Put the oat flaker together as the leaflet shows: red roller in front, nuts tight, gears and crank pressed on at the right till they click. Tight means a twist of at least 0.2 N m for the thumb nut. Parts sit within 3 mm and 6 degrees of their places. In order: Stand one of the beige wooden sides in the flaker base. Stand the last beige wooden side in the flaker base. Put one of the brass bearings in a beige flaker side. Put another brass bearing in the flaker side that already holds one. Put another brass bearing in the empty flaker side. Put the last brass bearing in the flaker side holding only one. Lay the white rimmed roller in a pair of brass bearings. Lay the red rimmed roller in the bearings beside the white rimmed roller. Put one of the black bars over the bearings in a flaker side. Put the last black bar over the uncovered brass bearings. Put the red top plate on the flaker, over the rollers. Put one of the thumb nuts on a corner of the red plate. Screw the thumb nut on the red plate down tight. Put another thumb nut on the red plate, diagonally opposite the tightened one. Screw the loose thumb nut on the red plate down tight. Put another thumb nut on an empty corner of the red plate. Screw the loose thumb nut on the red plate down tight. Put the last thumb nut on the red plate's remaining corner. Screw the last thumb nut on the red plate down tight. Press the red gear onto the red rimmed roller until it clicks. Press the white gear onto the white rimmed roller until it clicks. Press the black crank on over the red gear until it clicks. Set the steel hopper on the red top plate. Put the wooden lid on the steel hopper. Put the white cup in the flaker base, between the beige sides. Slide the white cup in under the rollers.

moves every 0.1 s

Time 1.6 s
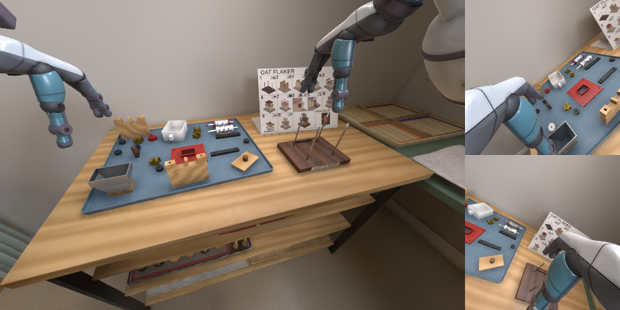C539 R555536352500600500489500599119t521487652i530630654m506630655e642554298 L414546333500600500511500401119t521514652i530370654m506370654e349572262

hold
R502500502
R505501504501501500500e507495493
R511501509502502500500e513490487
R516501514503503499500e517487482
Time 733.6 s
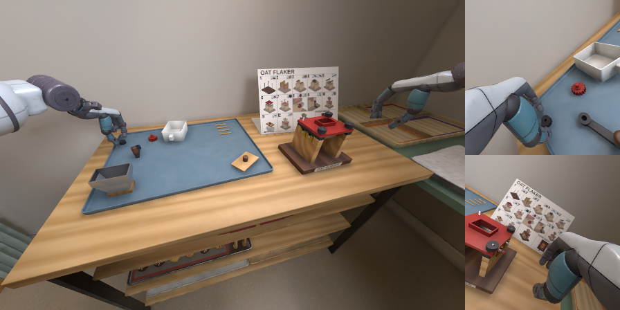C539 R632564377494599510478489597045t522525653i529590655m506591654e673540241 L376595395501600500502500400025t521473653i522411655m509446593e344530259

hold
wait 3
L500501500
L500503500
L500504500
L500505500
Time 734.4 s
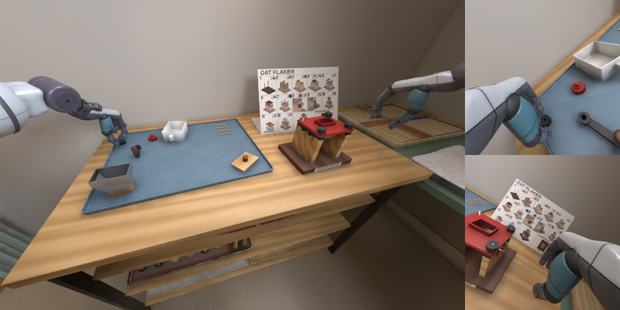C539 R632564377494599510478489597045t522525653i529590655m506591654e673541241 L376596395501600500502500400025t521473653i522411655m509446593e344530259

L500505500
L500504499
hold
L500501500
hold
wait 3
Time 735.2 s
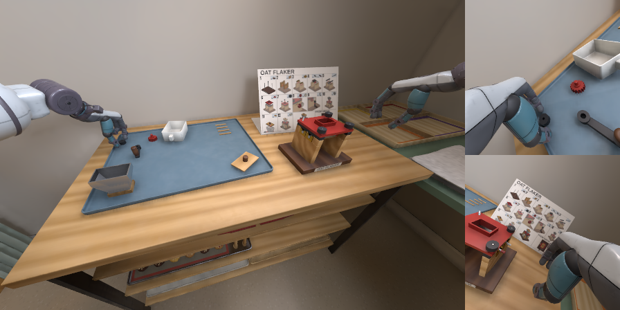C539 R632564377494599510478489597045t522525653i529590655m506591654e673541241 L376598395501600500502500400025t521473653i522411655m509446593e344531259

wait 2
Lt500499500i500501500
L500501500
L500502500t500498500i500502500
L500502500t501494499i501506499m500500498
Lt500499500i500502500m499500500
L500501501i500499500
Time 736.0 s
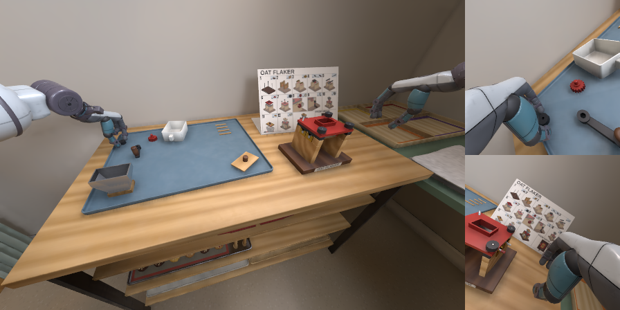C539 R632564377494599510478489597045t522525653i529590655m506591654e673541241 L376599395501600500502500400019t522470653i523415655m508446592e344531259

Lm500500501
hold
hold
Lt500497500i500504500
Lt500495500i500505500
Li500505500
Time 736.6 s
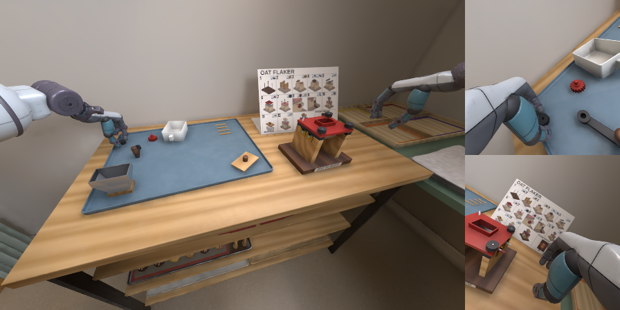C539 R632564377494599510478489597045t522525653i529590655m506591654e673541241 L376599395501600500502500400018t522469653i523416655m509446593e344531259

Lt500496500i501505500
Lt500496500i501505500
Li501505500
Lt499497500i500505500
Lt500499500i500502500
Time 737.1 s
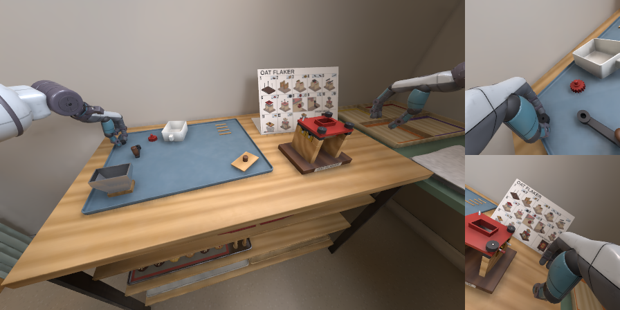C539 R632564377494599510478489597045t522525653i529590655m506591654e673541241 L376599395501600500502500400011t521464653i524421655m509446593e344531259

Lt500495499i500505499m500500498
Lt501492498i501508498m500501496
Lt501491497i501508497
Lt501489498i501510497m500500496
Lm500500496
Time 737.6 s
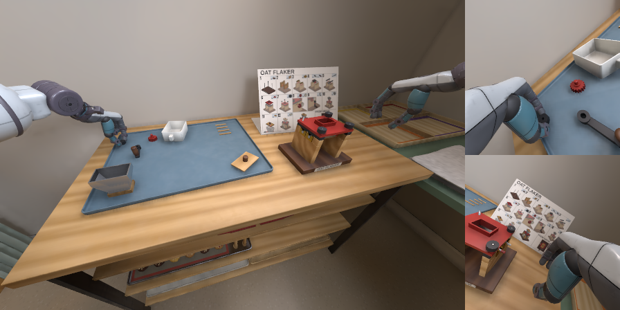C539 R632564377494599510478489597045t522525653i529590655m506591654e673541241 L376599395501600500502500400009t521463653i523423655m509446589e344531259

Lm500500496
Lm500500496
hold
Li502510497m500500496
L500499500
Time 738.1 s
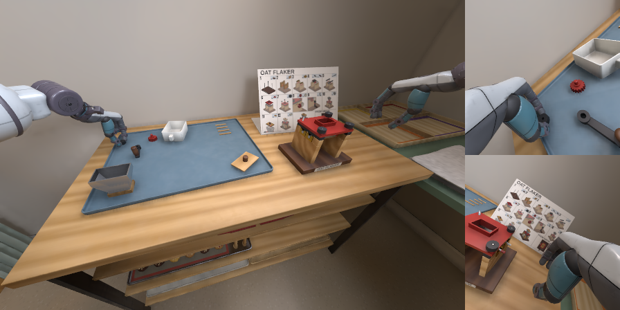C539 R632564377494599510478489597045t522525653i529590655m506591654e673541241 L376599395501600500502500400008t521463653i523422655m509446583e344531259

Lm500500497
L500497501m500499498
L500495501
L500492500t502490498m500498498
L500492500
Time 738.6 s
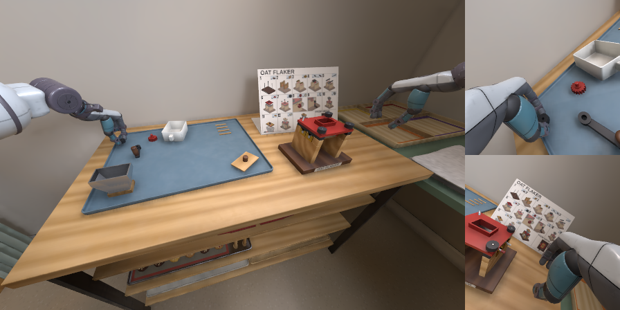C539 R632564377494599510478489597045t522525653i529590655m506591654e673540241 L376597395501600500502500400009t521463653i524423655m509445579e344531259

L500492500
L500493501
L500494501
L500496500
hold
